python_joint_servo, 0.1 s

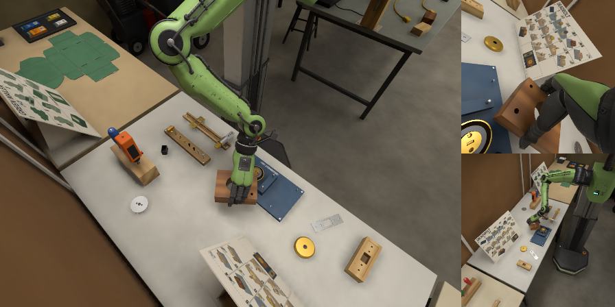R joints -49 58 108 -63 97, 191 -507 104, -18 -11 -98, 54 -84 -1, 96, tips 18 -13 123, 22 100 125, 3 99 125, -13 115 119. Torso joints 937. Base. Camera 355 -794 806, -31 45 -84, 82 58 1
arm.servo_j([-0.863, 1.010, 1.889, -1.091, 1.698])
arm.gripper.move(0.096)
arm.move_thumb(0.018, -0.013, 0.123)
arm.move_index(0.022, 0.100, 0.125)
arm.move_middle(0.003, 0.099, 0.125)
arm.move_ring(-0.013, 0.115, 0.119)
torso.move(0.937)
base.move(0.000, 0.000, 0.000)

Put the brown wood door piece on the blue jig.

arm.servo_j([-0.804, 0.941, 1.968, -1.261, 1.690])
arm.gripper.move(0.083)
arm.move_thumb(0.018, 0.015, 0.128)
arm.move_index(0.022, 0.088, 0.127)
arm.move_middle(0.003, 0.084, 0.125)
